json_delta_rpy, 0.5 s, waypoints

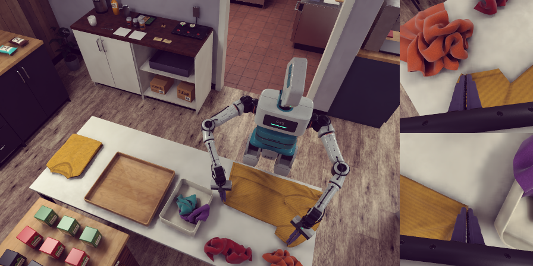R 574 -203 53, 13 22 -97, 19 -96 -19, 4. L 686 246 37, 39 -24 -89, -54 -84 0, 3. Base. Camera 1392 -44 1721, -59 -23 -77, -36 93 -1

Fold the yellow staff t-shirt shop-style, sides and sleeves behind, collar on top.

{"right": {"position": {"x": 4.4, "y": -24.9, "z": -8.7}, "rotation": {"roll": 5.1, "pitch": -1.0, "yaw": 4.5}, "grip": 0.01}, "left": {"position": {"x": -3.1, "y": 2.6, "z": 7.5}, "rotation": {"roll": -0.4, "pitch": -0.5, "yaw": 1.7}, "grip": 0.01}}
